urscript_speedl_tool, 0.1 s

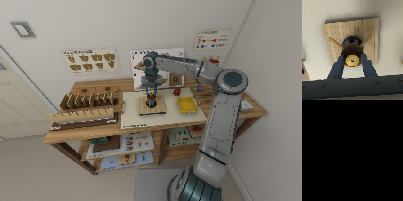R 1 488 549, 0 100 0, 99 0 11, 38. Camera 614, 0 71 71, 100 0 0

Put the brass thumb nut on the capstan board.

speedl(in_tool([0.000, 0.000, 0.000, 0.01, -0.01, 2.12]), a=5)
rq_move(168)
